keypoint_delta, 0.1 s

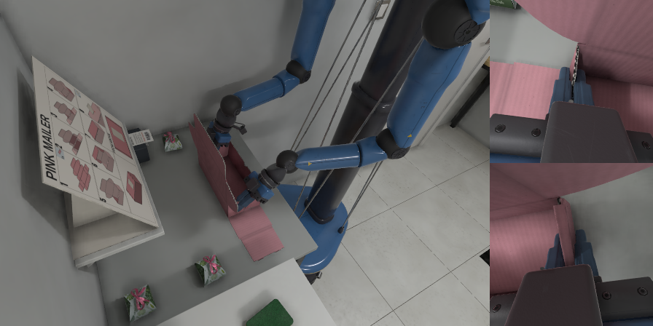R -67 832 780, -31 94 -15, -46 -1 89, 13. L 40 820 538, -67 65 -35, -46 0 89, 7. Base. Camera 875, 6 75 66, 100 -8 0

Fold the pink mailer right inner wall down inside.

R500509499497501508501500500 L500502500503501494497500505 B500500500
